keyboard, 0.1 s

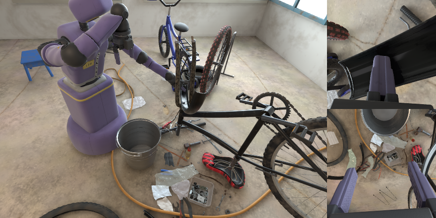R -152 378 721, 0 100 0, 62 0 79, 68. L 180 810 1082, 67 73 11, -46 53 -71, 0. Camera 1158, 2 68 73, 100 -3 0

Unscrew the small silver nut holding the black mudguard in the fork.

L> a5 r7 k1 j1
